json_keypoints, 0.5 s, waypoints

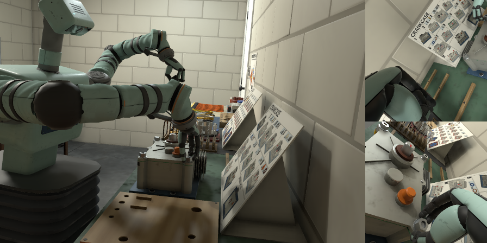R 526 -13 977, 0 0 -100, 30 95 0, 23, tips 13 22 104, 18 57 106, 3 57 105. L 363 359 1143, 0 0 -100, -98 19 0, 0, tips 18 -37 67, 14 -40 105, 5 -37 62. Camera 741 -872 1241, -26 95 -18, 96 28 6
{"right": {"points": [526.7, -13.1, 1097.0, 519.8, -33.6, 977.0, 532.6, 7.2, 976.9], "thumb": [12.9, 21.6, 104.0], "index": [17.8, 56.9, 105.5], "middle": [3.2, 57.0, 105.1]}, "left": {"points": [363.1, 359.4, 1263.4, 353.3, 361.1, 1143.4, 372.9, 357.2, 1143.4], "thumb": [17.9, -36.9, 67.4], "index": [14.5, -39.9, 104.5], "middle": [4.9, -36.8, 62.5]}}

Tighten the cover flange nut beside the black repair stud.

{"right": {"points": [526.9, -13.5, 1096.4, 529.9, -34.7, 976.4, 524.6, 7.4, 976.4], "thumb": [12.9, 21.7, 104.0], "index": [17.7, 57.3, 105.5], "middle": [3.5, 57.0, 105.4]}, "left": {"points": [363.2, 359.4, 1263.2, 353.4, 361.1, 1143.2, 373.0, 357.2, 1143.2], "thumb": [17.9, -36.9, 67.5], "index": [14.2, -40.4, 104.8], "middle": [4.9, -37.1, 62.2]}}
